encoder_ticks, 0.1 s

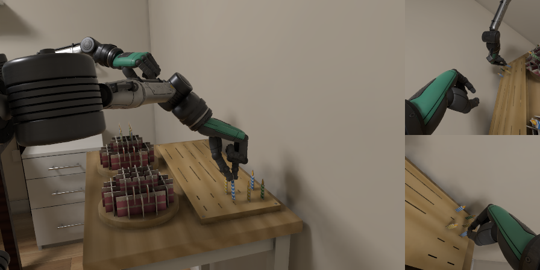R joints 110 15 -102 76 56 -75 67, 667 -37 63, 7 -22 -97, 100 -4 8, 0, tips 14 39 124, 17 51 125, 7 44 65, -10 41 57, -21 40 52. L joints 102 88 -78 116 117 -32 -43, 552 255 217, 57 -21 -80, -44 74 -51, 4, tips 15 -33 124, 16 -61 126, 6 -44 74, -10 -40 66, -21 -39 59. Torso joints 180. Base. Camera 399 -671 355, 29 92 -28, 95 -30 -1
3294,2219,882,2911,2684,1199,2815,0,14,39,124,17,51,125,7,44,65,-10,41,57,-21,40,52,3206,3047,1156,3368,3377,1688,1563,4,15,-33,124,16,-61,126,6,-44,74,-10,-40,66,-21,-39,59,180,0,0,2048

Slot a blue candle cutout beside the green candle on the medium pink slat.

3299,2218,887,2911,2689,1194,2811,0,16,51,120,19,39,121,7,45,63,-10,41,57,-21,41,52,3206,3047,1156,3368,3377,1688,1563,5,15,-33,124,16,-61,125,6,-44,74,-10,-40,66,-21,-39,59,180,0,0,2048
